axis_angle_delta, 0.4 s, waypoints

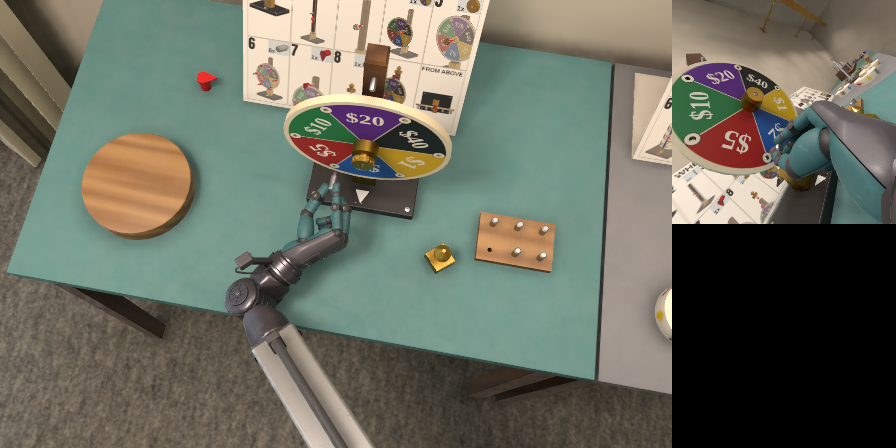R 818 164 127, 96 -27 7, -28 -92 27, 2, tips 15 38 122, 24 59 122, 6 51 122, -8 29 67, -17 31 60. Base. Camera 422 194 1131, 32 -3 -95, -11 -99 0

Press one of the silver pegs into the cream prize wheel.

position: 0.5 0.0 -0.1; rotation: 0.07 -0.98 -0.19 2.6; gripper: 0.0; thumb: 0.1 0.7 -0.2; index: -0.1 -0.4 -0.1; middle: 0.0 0.1 0.0; ring: 0.0 0.0 -0.2; little: 0.1 0.0 0.1
base: 0.0 0.0 0.0
